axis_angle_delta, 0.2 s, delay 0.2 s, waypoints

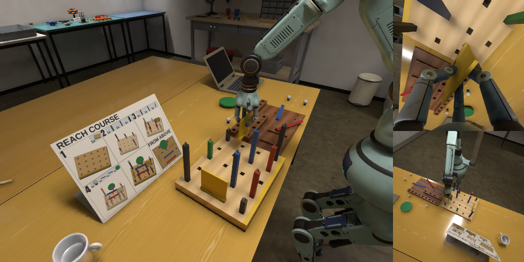R 444 124 883, -1 -1 -100, 100 -3 -1, 1, tips 0 -11 146, 4 5 145, -6 5 144. Base. Camera 182 848 1373, 47 -67 -58, -82 -57 -1

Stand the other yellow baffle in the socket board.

position: -0.1 3.6 -2.0; rotation: 0.56 0.41 0.72 0.7; gripper: 1.8; thumb: 0.0 2.2 -1.3; index: -2.2 -1.6 -1.9; middle: 2.2 -1.4 -1.8
base: 0.0 0.0 0.0
